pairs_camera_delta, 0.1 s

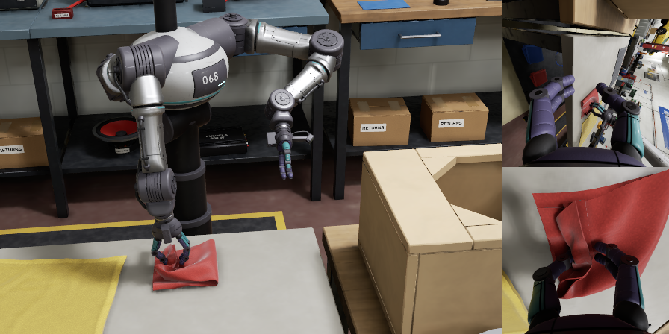R -153 184 1438, 13 87 48, 98 -18 6, 19, tips 0 -16 96, 8 15 97, -8 15 97. L 81 9 1599, 9 88 -48, 3 -48 -88, 23, tips 0 18 96, 8 -17 96, -8 -17 97. Camera 1760, -2 -88 -47

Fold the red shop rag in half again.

R: position x=-4 y=+1 z=-1 grip=-9 thumb thumb_x=+0 thumb_y=+5 thumb_z=+0 index index_x=+0 index_y=-5 index_z=+0 middle middle_x=+0 middle_y=-5 middle_z=+0 | L: position x=+0 y=+0 z=+0 grip=-1 thumb thumb_x=+0 thumb_y=+0 thumb_z=+0 index index_x=+0 index_y=+0 index_z=+0 middle middle_x=+0 middle_y=-1 middle_z=+0
